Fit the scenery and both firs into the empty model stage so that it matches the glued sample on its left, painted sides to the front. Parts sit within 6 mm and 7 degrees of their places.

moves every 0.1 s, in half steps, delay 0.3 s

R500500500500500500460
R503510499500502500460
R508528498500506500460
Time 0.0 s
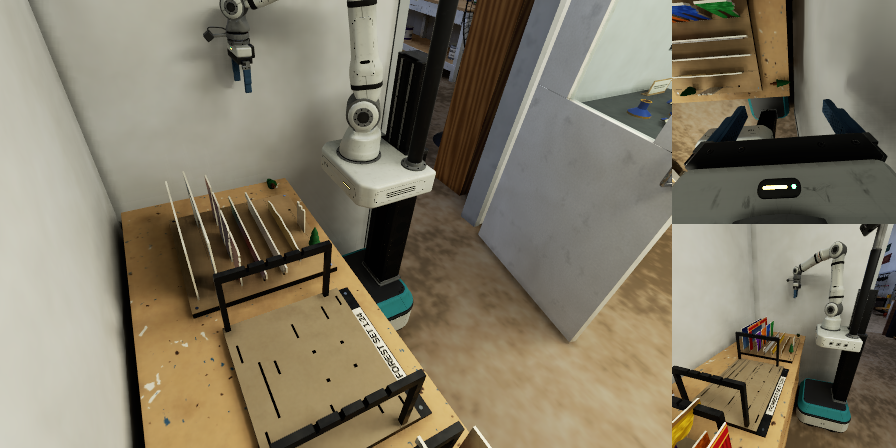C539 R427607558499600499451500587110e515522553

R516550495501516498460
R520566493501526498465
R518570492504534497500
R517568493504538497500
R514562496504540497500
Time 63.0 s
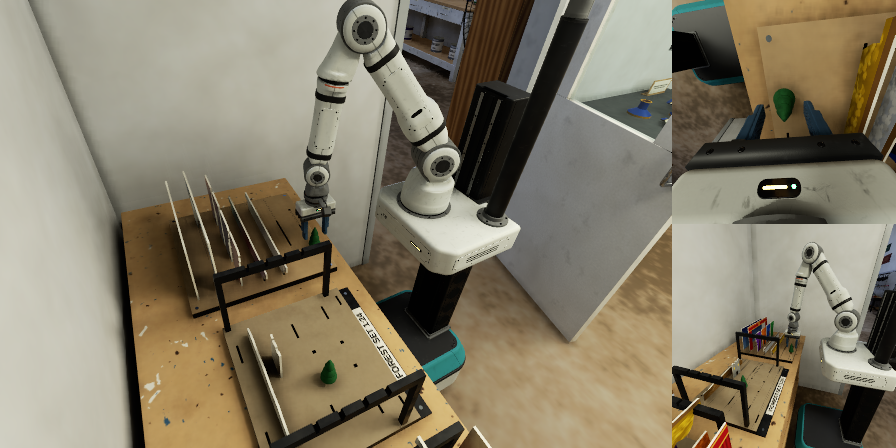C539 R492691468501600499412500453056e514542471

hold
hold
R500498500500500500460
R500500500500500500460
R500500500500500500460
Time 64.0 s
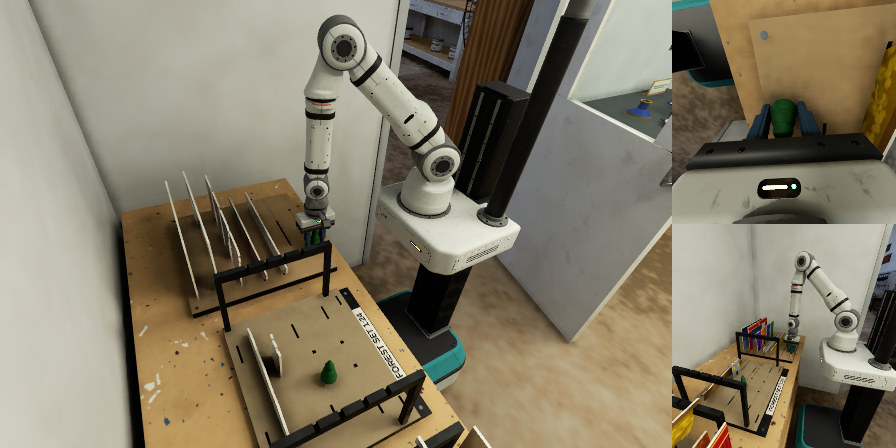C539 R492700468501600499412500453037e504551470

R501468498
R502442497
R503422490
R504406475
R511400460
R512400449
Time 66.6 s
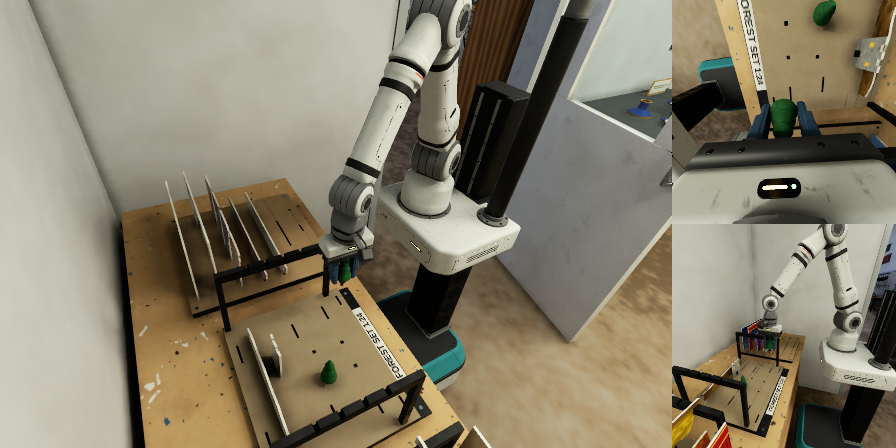C539 R511661394501600500412501453037e547532442

R502594471
R498576486
R499558494
R501538498
R502522501
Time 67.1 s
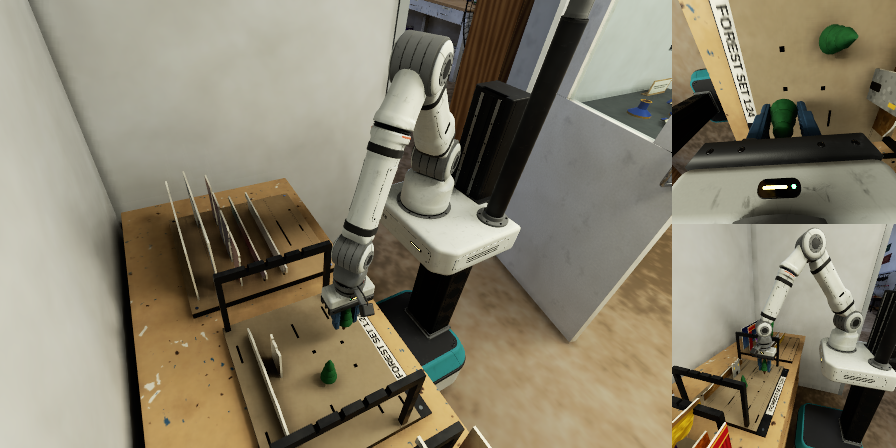C539 R513686383501600500412501453037e538548421

R500508500
hold
R500500500
hold
hold
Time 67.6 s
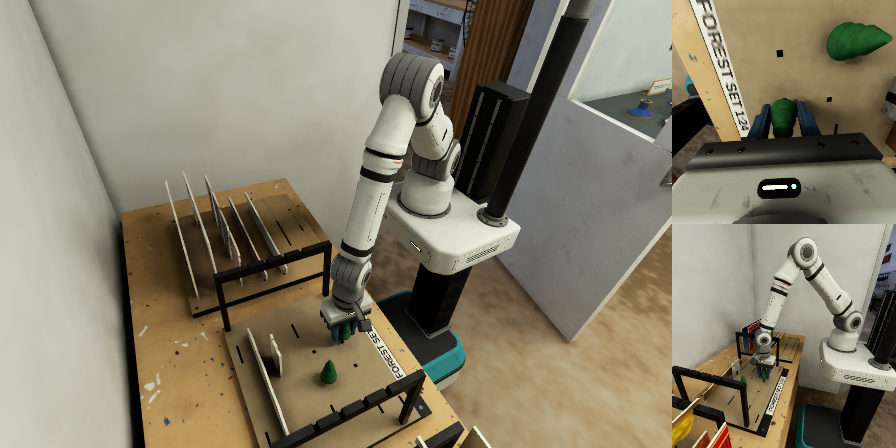C539 R513695382501600499412500453037e535554415

R500502500
R500504500
R500508500
R500508500
R500508500
R500508500
R500510500
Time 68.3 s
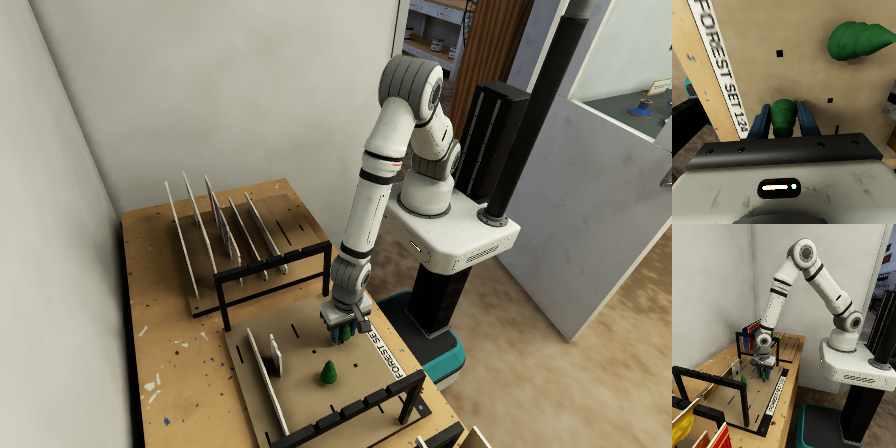C539 R513697382501600499412500453037e534555415

R499510502
R499508502
R499508502
R502508501
hold
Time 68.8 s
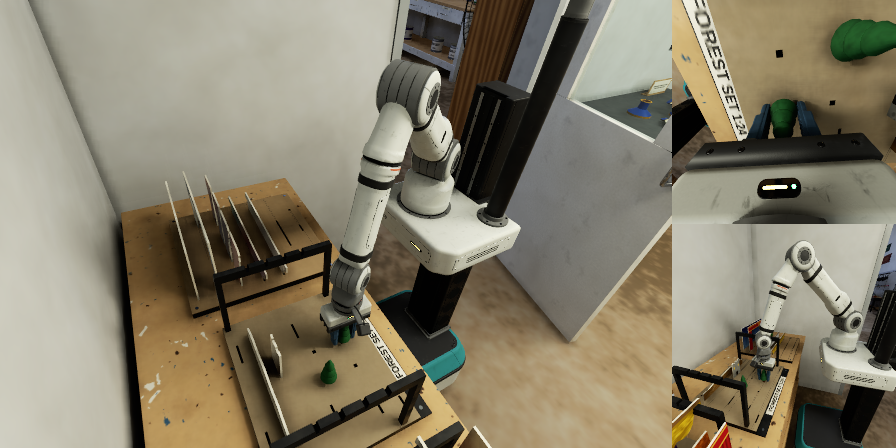C539 R513699382501600499412500453037e533557414

hold
R500500500
hold
hold
hold
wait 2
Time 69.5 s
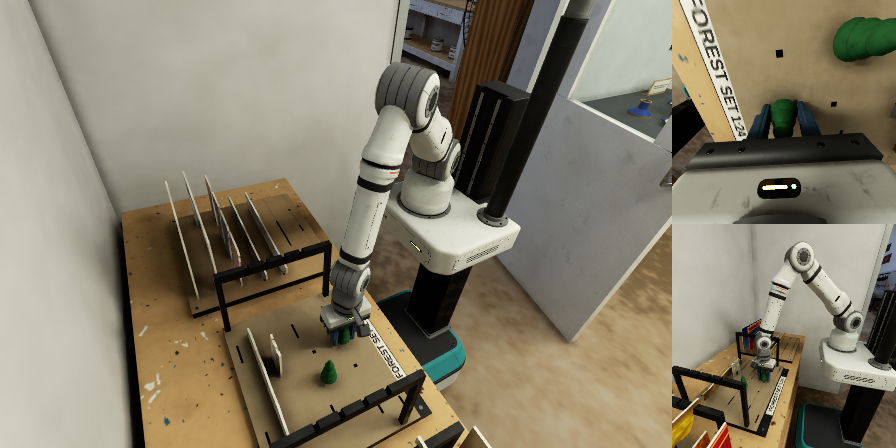C539 R513700382501600499412500453037e533558413

R500500500500500500514
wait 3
R500492500
R500474500
R500450500
R500422500
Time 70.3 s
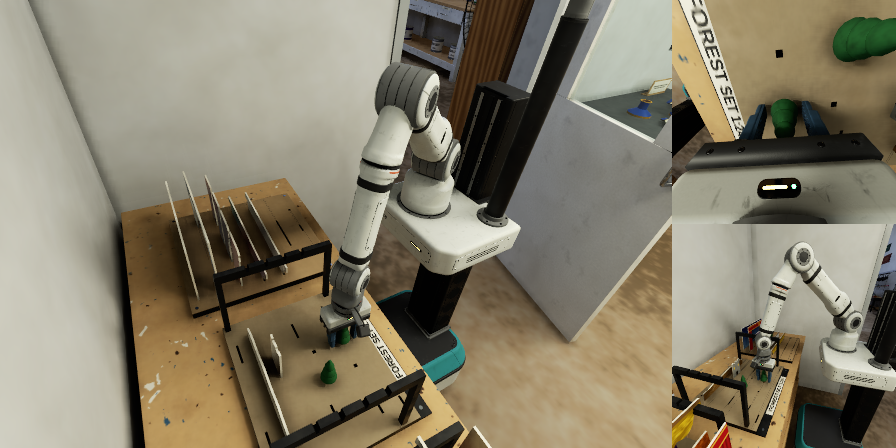C539 R513700382501600499412500453051e533558413

R497400500
R493388502
R483388509500500500475
R465394519
R445406528
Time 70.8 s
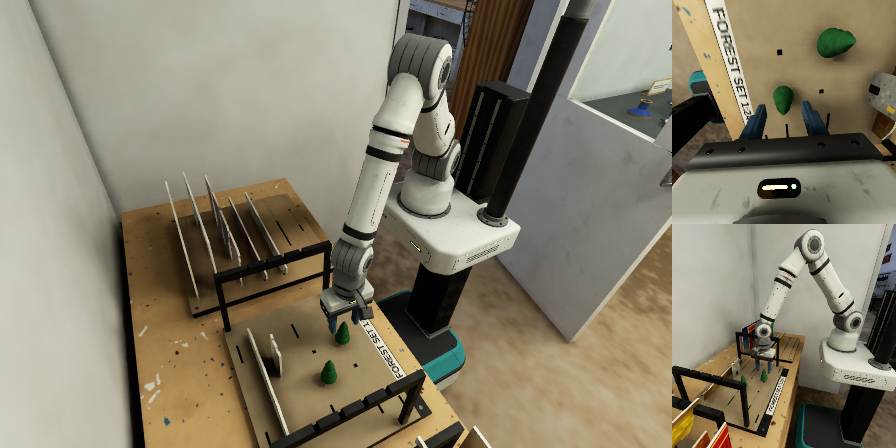C539 R513683382501600499412500453051e538548421

R428418537
R417430542
R412440545
R409448548
R406458549
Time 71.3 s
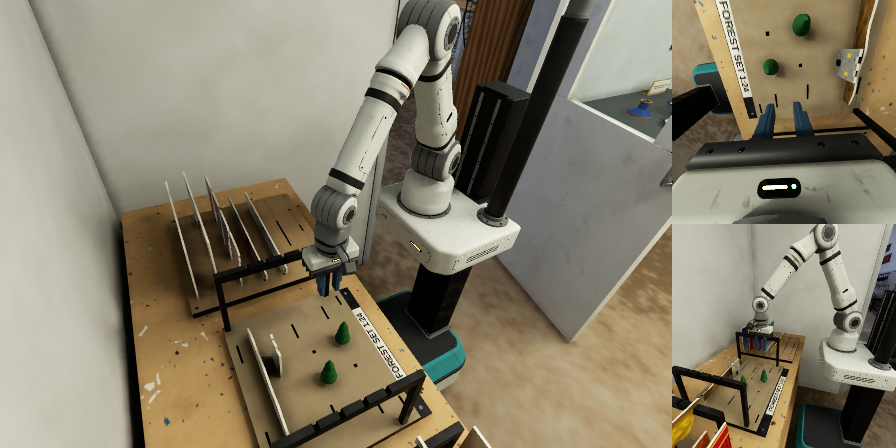C539 R500658389501600498412500453026e542535438

R403464549
R402470551
R400474554
R403480556
R405482557
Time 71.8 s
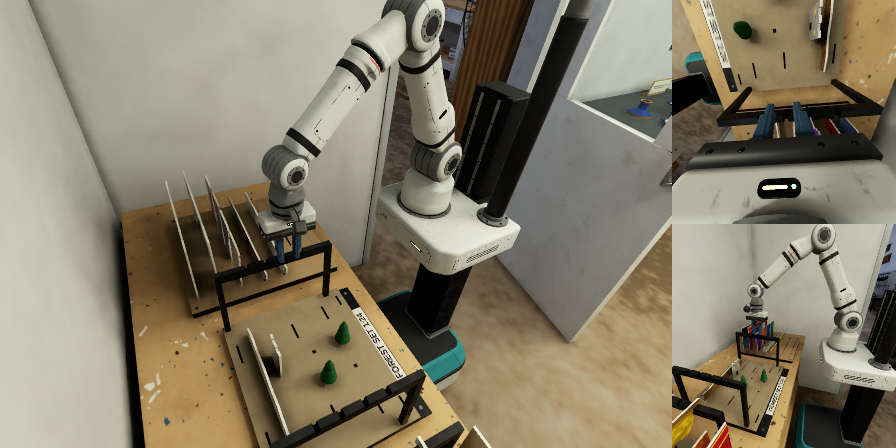C539 R477646401501600498412500453026e536534447

R406486559
R404486562
R402490563
R402492563
R401492562
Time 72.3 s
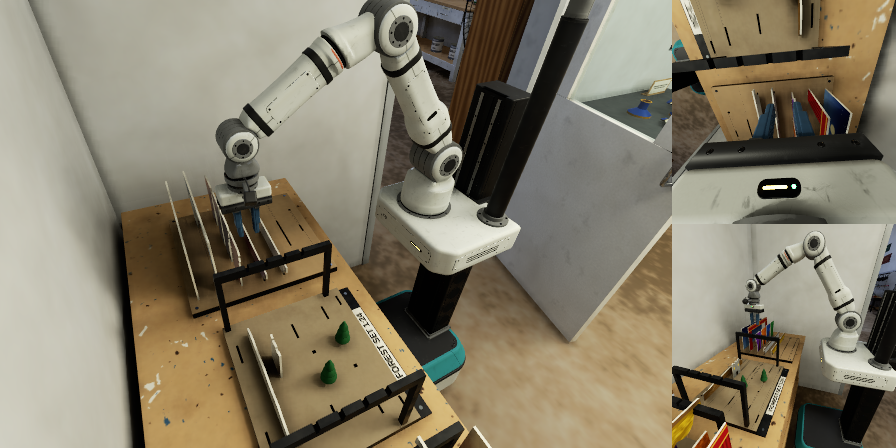C539 R452641415501600499412500453026e525538452

R399494561
R400498559
R403504559
R403508559
R405518560
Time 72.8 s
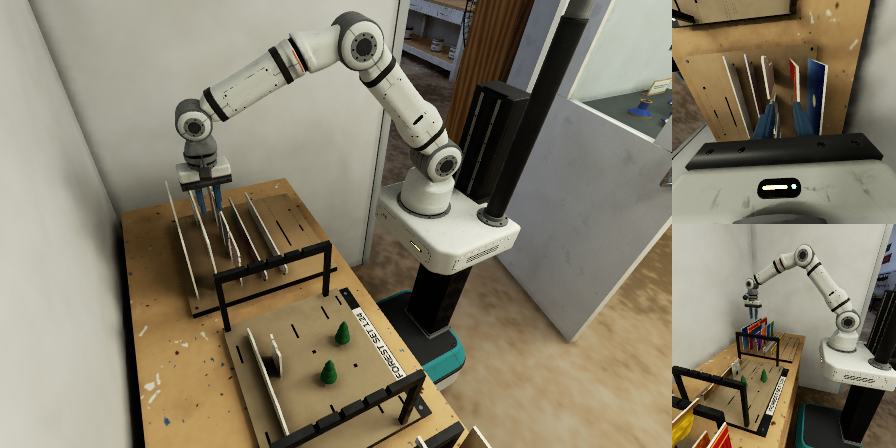C539 R427639431501600499412500453026e511547457

R409534558
R422550551
R442562536
R464560520
R484546508
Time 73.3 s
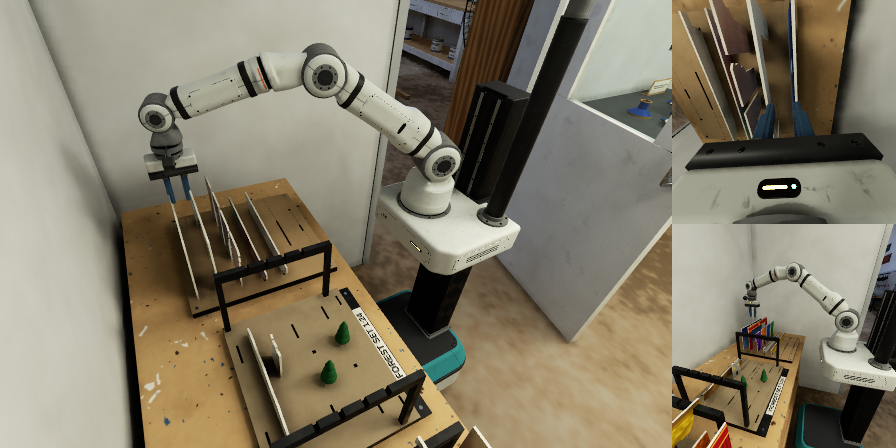C539 R403644446501600499412501453026e494564462

R496528502
R500512500
hold
hold
hold
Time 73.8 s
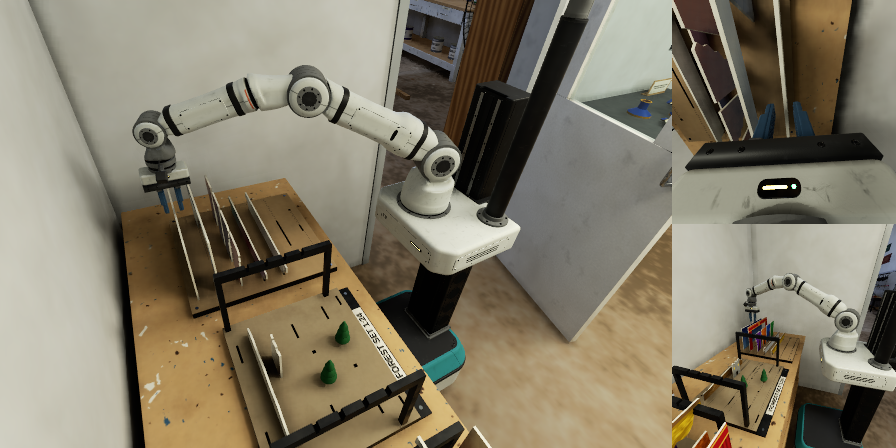C539 R396656450501600499412500453026e486577464

hold
R500510500
R497522500
R498538499
R498544499
R500540500
R500530500
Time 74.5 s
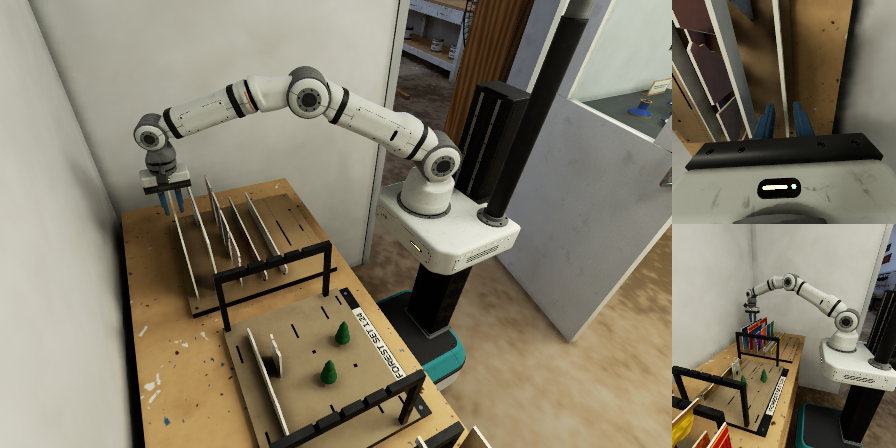C539 R396658450501600499412500453026e485578464

R500516500
hold
hold
R502498501500500500474
hold
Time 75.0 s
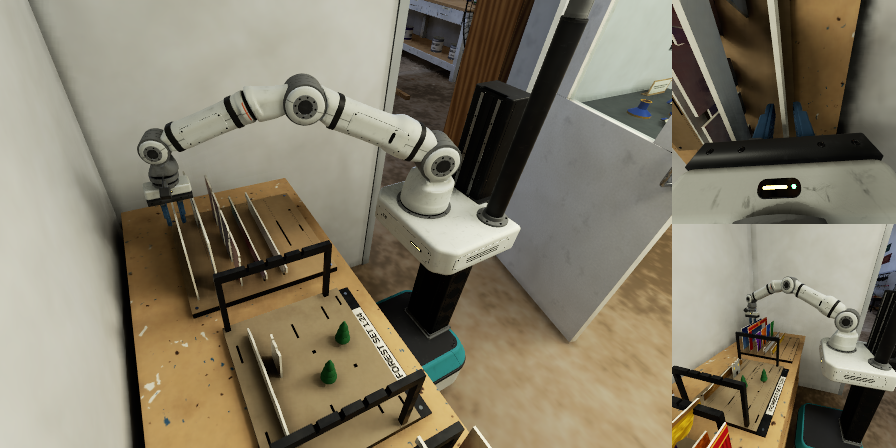C539 R396667450501600499412500453026e483582464

hold
hold
hold
hold
hold
hold
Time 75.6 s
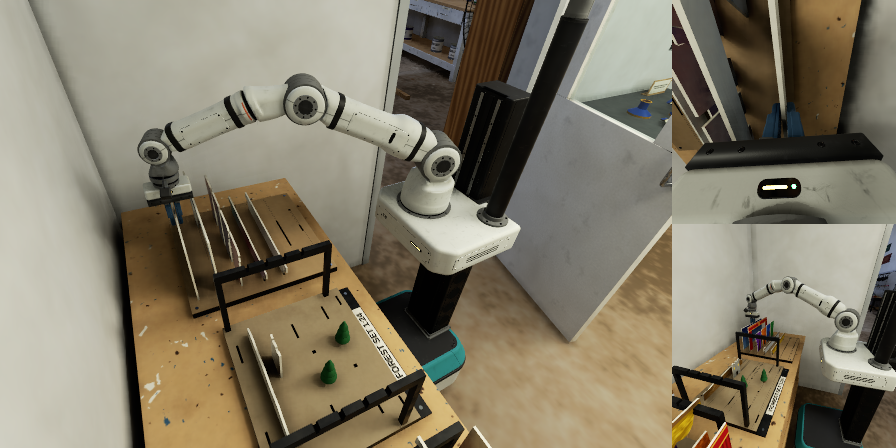C539 R396667450501600499412500453005e484581464

R500492500
R498478499
R501454496
R503430492
R509412479
R518404461
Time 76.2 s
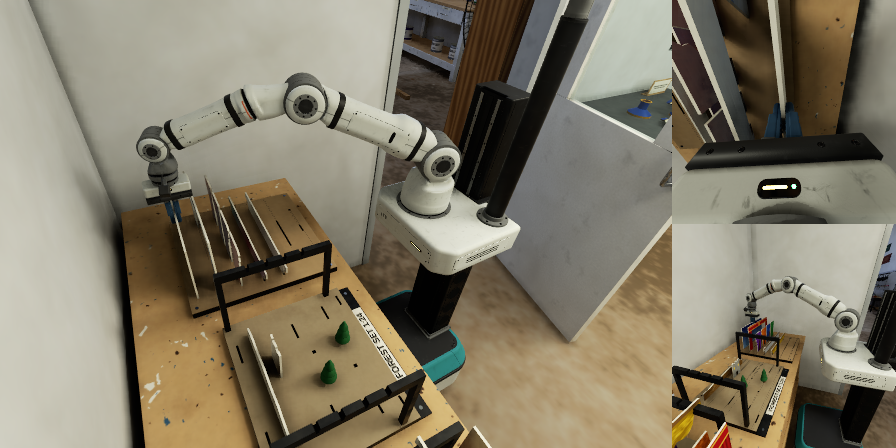C539 R396664450501600499412501453005e484581464

R528408441
R537416427
R540426420
R541434415
R542442414
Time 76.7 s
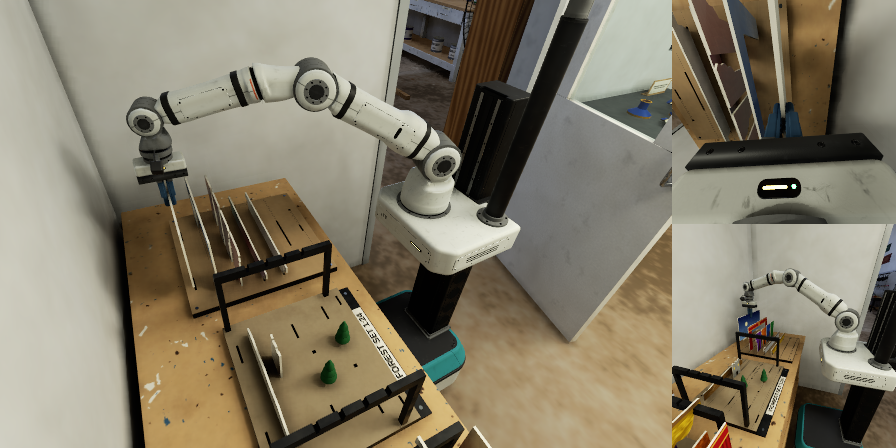C539 R400643440501600499412500453005e489572461

R544446410
R549448408
R556448409
R559450411
R559454414
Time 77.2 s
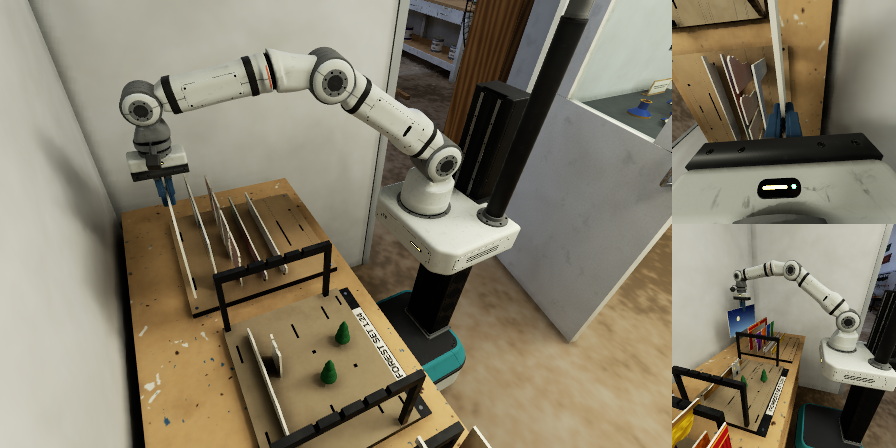C539 R411627418501600499412500453005e497563451

R558458413
R559460411
R564458411
R568458413
R571460416
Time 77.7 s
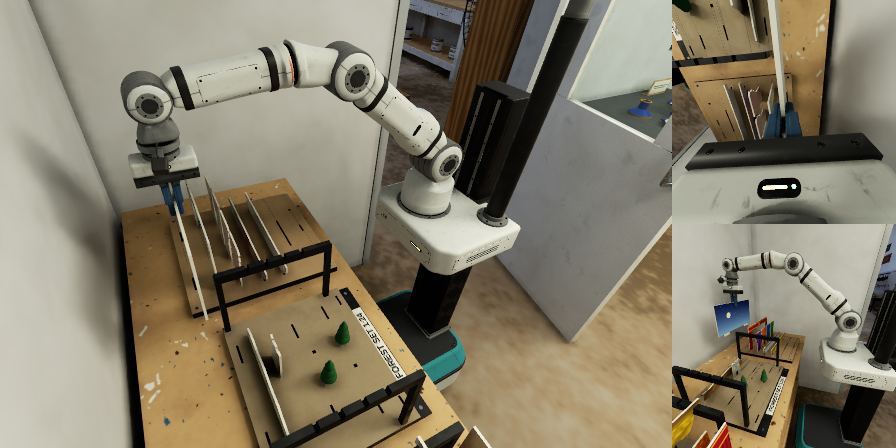C539 R425616396501600499412500453005e506558442

R570462417
R571466416
R570474413
R572486411
R570500413
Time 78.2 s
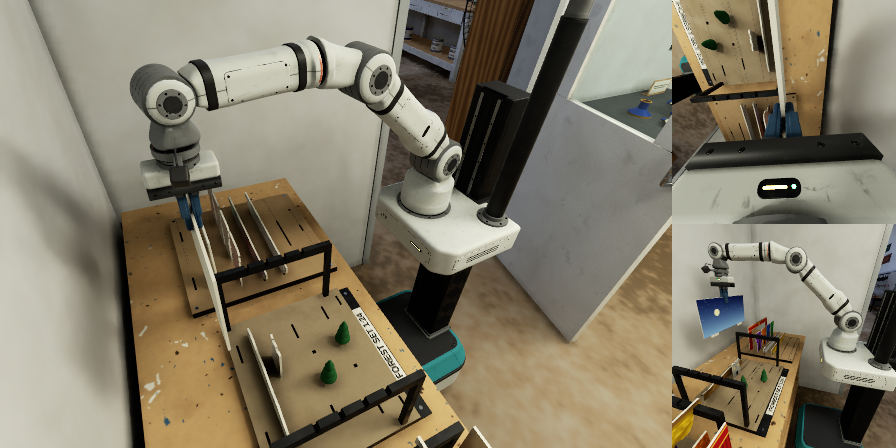C539 R442605374501600499412500453005e515555433

R566520419
R556546432
R539572450
R522594472
R508608486
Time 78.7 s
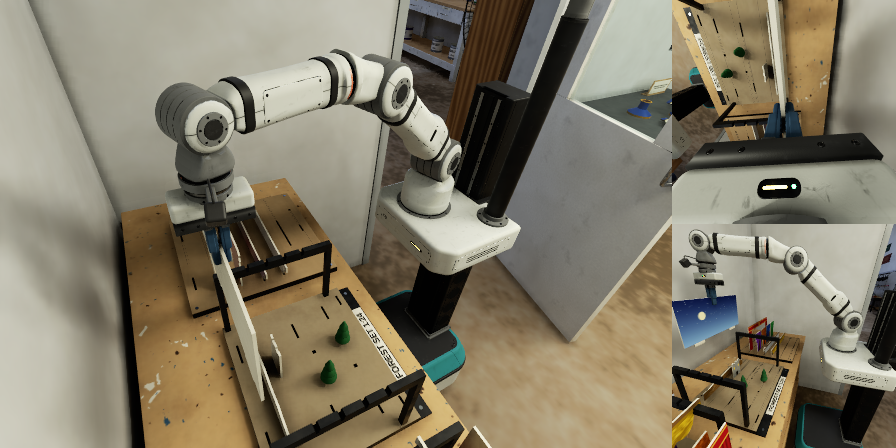C539 R460606352501600499412500453005e522557422

R501616496
R500618497
R501618498
R500614500
R502606501
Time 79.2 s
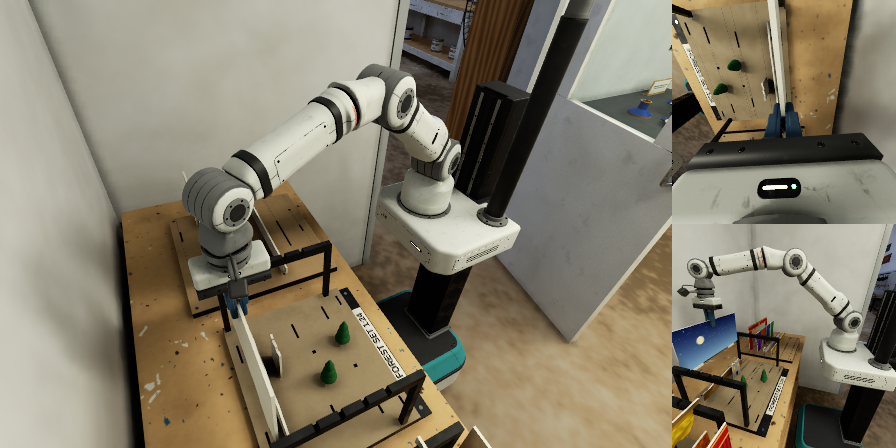C539 R464632346501600499412500453005e523560417

R502588501
R502566501
R499542502
R499522502
R499510502
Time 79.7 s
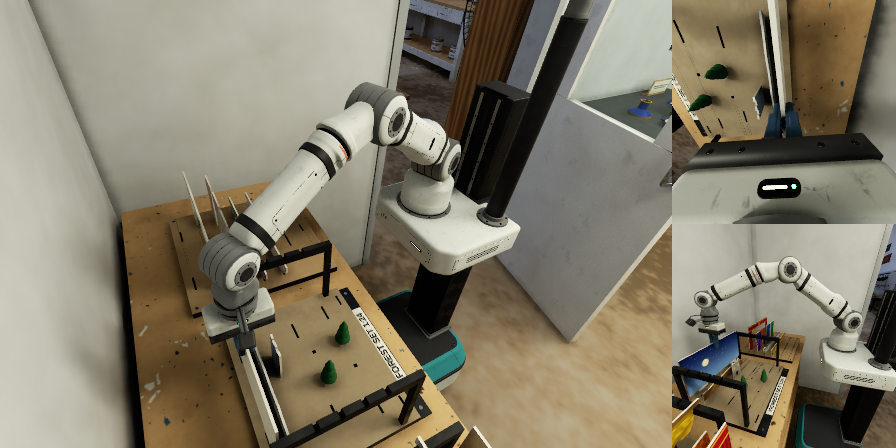C539 R464658346501600499412500453005e520567413

hold
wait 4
R502498501
hold
hold
R500498500
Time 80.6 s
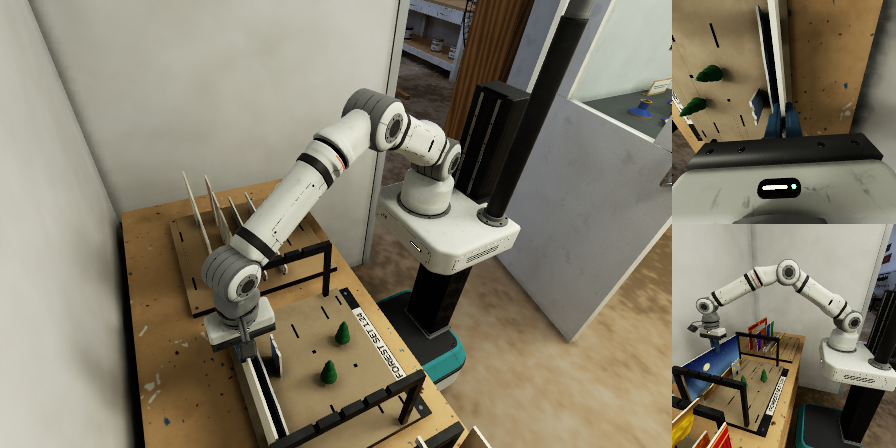C539 R464663346501600499412500453005e519570412

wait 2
R500500503
R500502503
R499504504
R500508503
R499510502
R500508500
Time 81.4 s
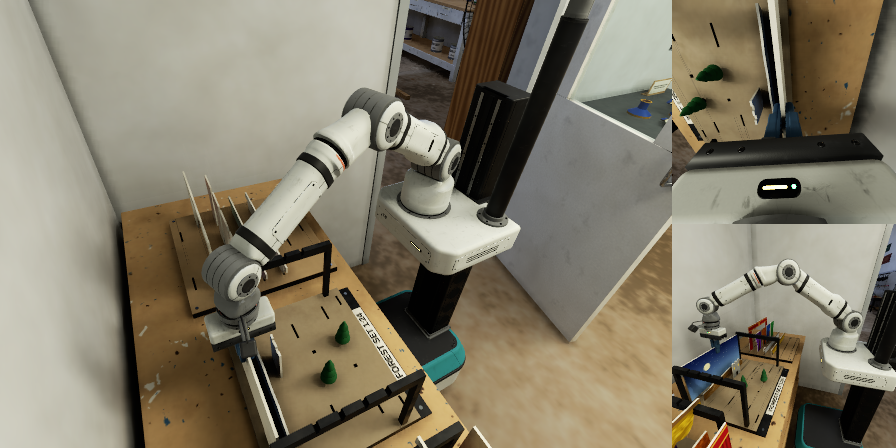C539 R464663347501600499412500453005e519570413

R499508502
R499508502
R499508502
R498508499
R500506500502500501500
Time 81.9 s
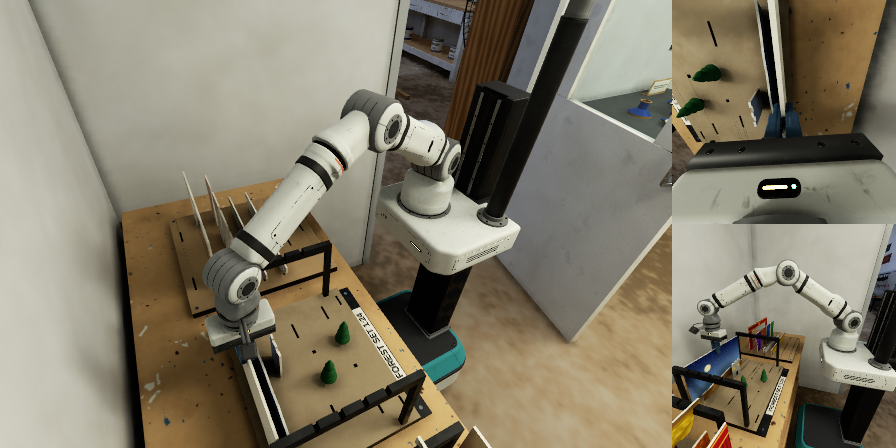C539 R464665347501600499412500453005e519570412

hold
hold
hold
R499502502500500500514
R499502502500500500506
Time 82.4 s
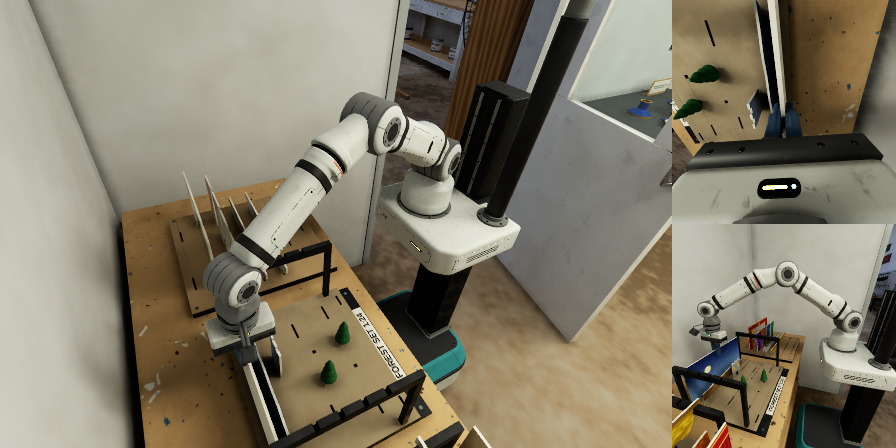C539 R464667347501600499412500453005e518571412

hold
hold
R500494500
R500478500
R500458500
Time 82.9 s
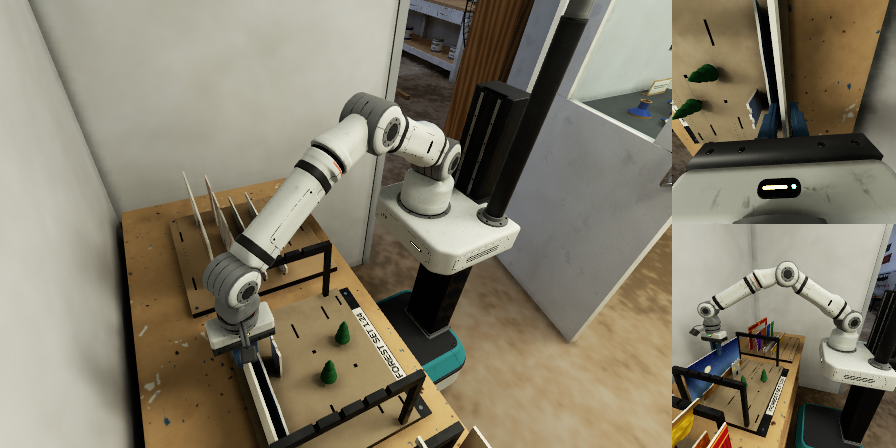C539 R463667347501600499412500453012e518572412

R500434503
R498416509500500500515
R488412531
R479418557
R472436582
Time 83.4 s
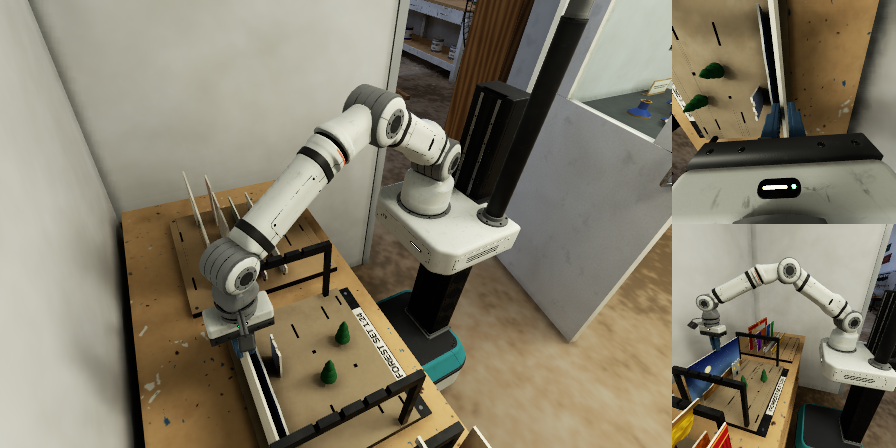C539 R463658347501600499412500453011e519568413

R467452594
R466468603
R463476606
R464484609
R465488610
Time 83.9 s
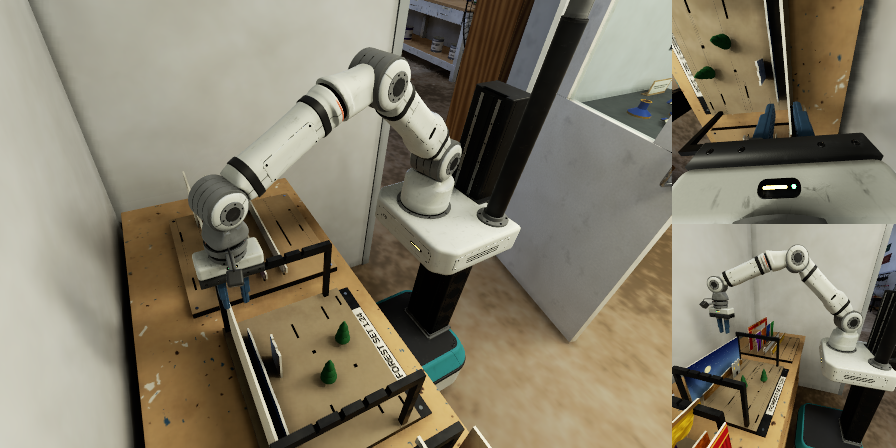C539 R457641365501600499412500453026e521556425

R466492608
R466492608
R464494609
R459496608
R461500609
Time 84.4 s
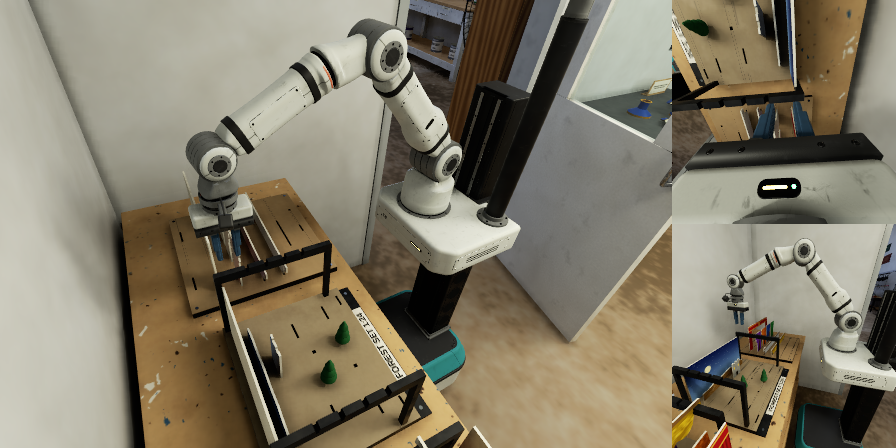C539 R448637393501600498412500453026e520547440

R462502610
R462504610
R462504607
R462504607
R461504609
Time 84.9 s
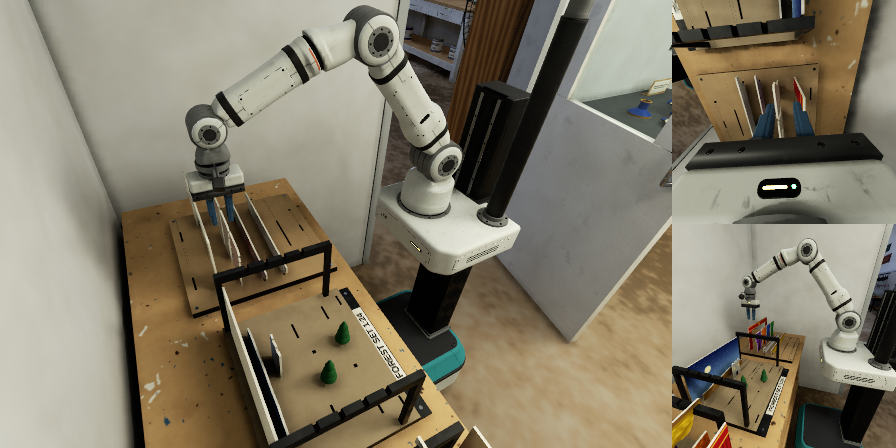C539 R438637420501600499412500453026e517543453

R460508610
R458514609
R456518605
R457526601
R460546593
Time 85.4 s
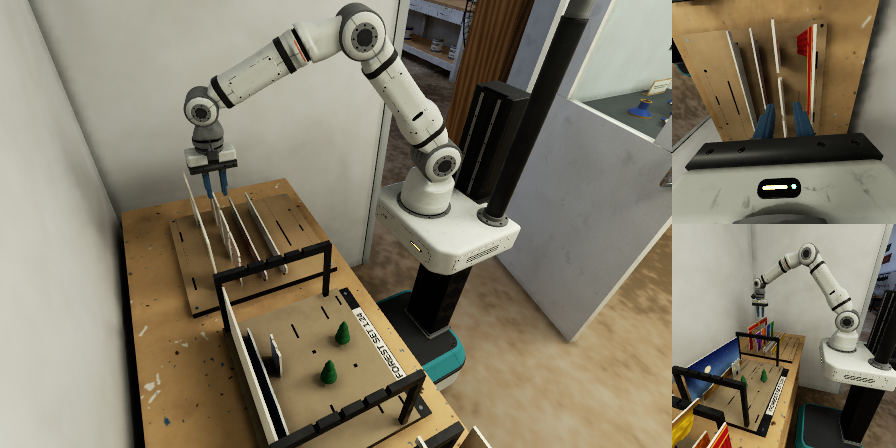C539 R428639448501600499412500453026e512544464

R464566581
R476576557
R487572533
R497554513
R500536503
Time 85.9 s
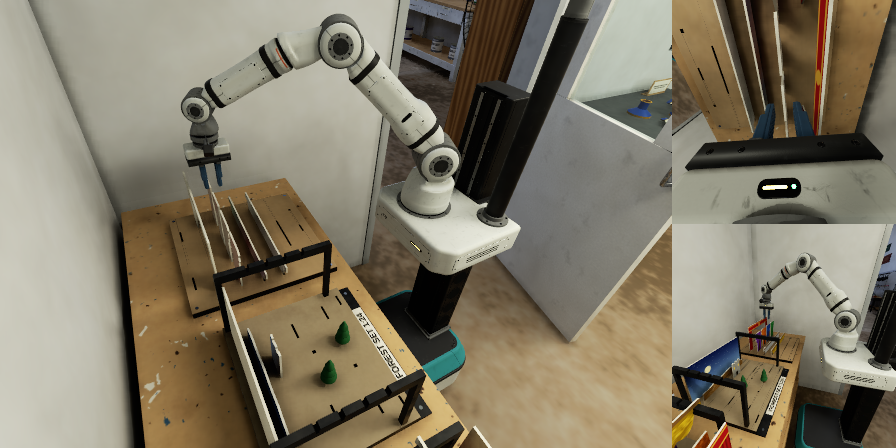C539 R418650471501600499412500453026e503551475

R502518501
hold
hold
hold
R501510498
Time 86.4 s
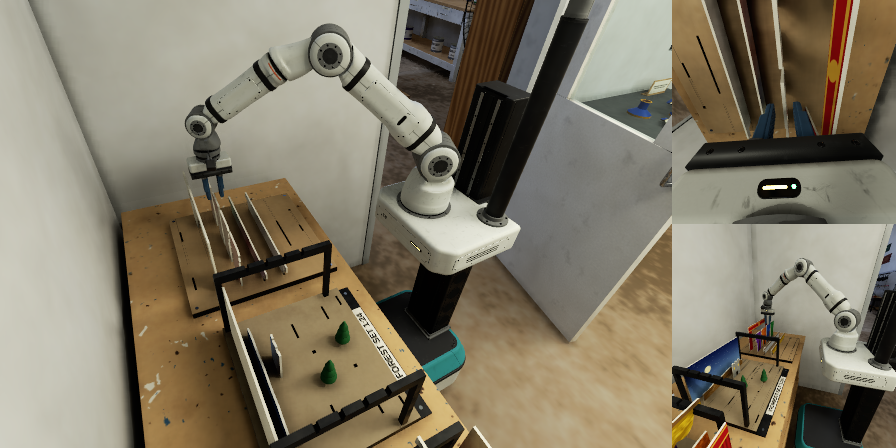C539 R417661474501600499412500453026e498557476

R500522497
R498538499
R497542500
R502540501
R502530501
R500516500
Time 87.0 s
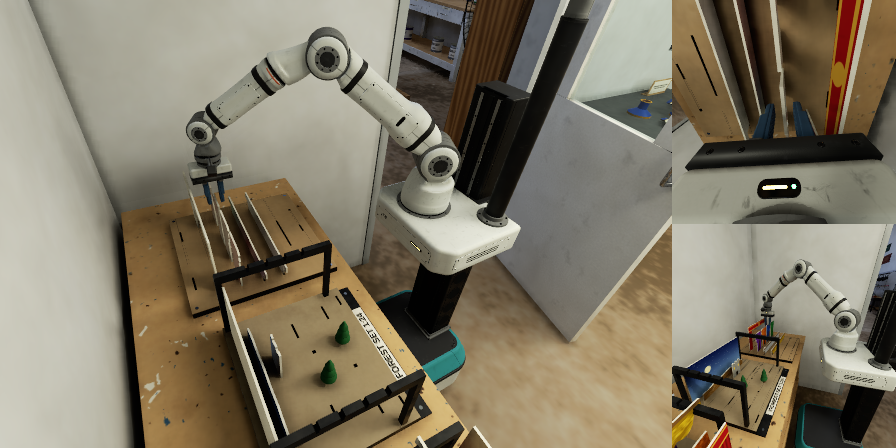C539 R417666474501600499412500453026e496559476

hold
R500500500
R502500501500500500474
hold
hold
hold
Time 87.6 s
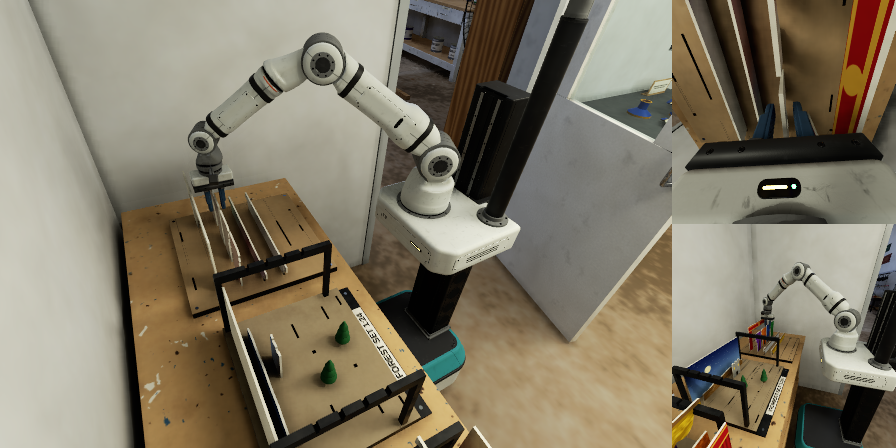C539 R417671474501600499412500453026e494562476

R500498500
hold
R500496500
R500484500
R500464500
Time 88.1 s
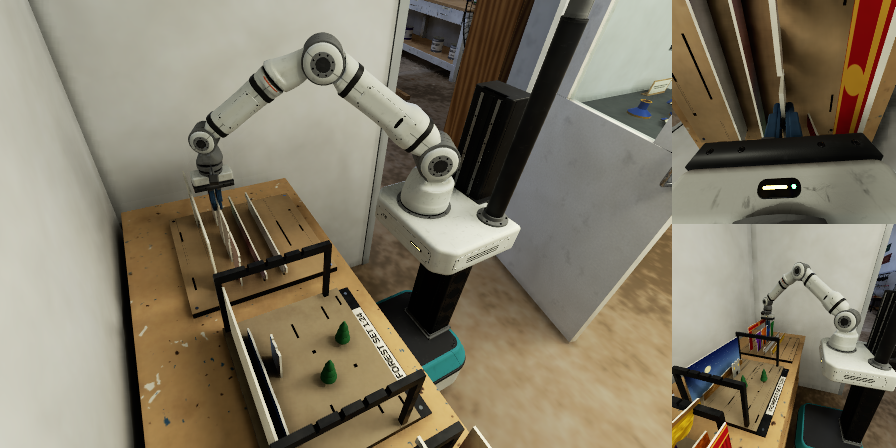C539 R417671474501600499412500453005e494562476

R500436500
R500414503
R500394503
R499384502
R497378500
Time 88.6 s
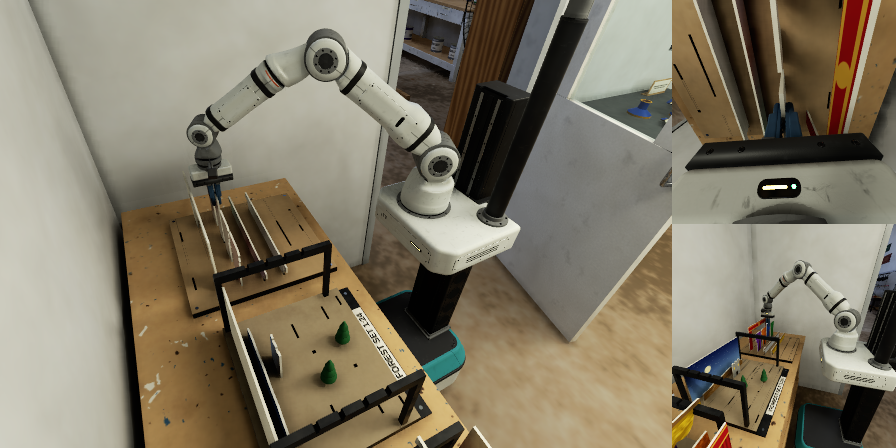C539 R417665474501600499412500453004e496559476

R498378499
R508382486
R522390469
R538408441
R551428421
